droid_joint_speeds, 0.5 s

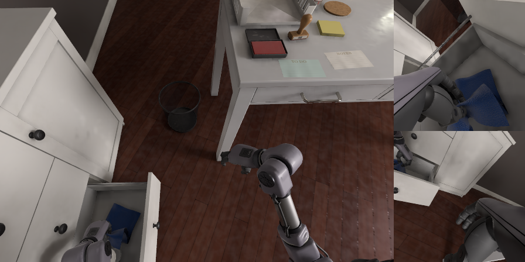R joints -11 10 139 30 -94 -24, 355 -223 487, 0 0 -100, 76 64 0, 60, tips 15 9 125, 24 84 125, 5 84 125, -11 40 66, -27 37 60. L joints -19 15 97 14 -53 -16, 318 364 242, -18 18 -97, -94 26 22, 2, tips 14 -38 124, 21 -56 125, 5 -56 125, -12 -43 55, -28 -40 51. Torso joints 50. Base. Head -20 62. Camera 220 -22 1144, 44 -16 -88, -34 -94 0

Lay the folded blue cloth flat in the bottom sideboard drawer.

[0.00, 0.00, 0.00, 0.00, 0.00, 0.00, 0.37, 0.000, 0.000, 0.000, 0.000, 0.000, 0.000, 0.000, 0.000, 0.000, 0.000, 0.000, 0.000, 0.000, 0.000, 0.000, 0.15, 0.02, -0.22, 0.10, -0.19, -0.57, 1.00, 0.000, 0.000, 0.000, 0.000, 0.000, 0.000, 0.000, 0.000, 0.000, 0.000, 0.000, 0.000, 0.000, 0.000, 0.000, 0.000, 0.000, 0.000, 0.000, 0.00, 0.00]
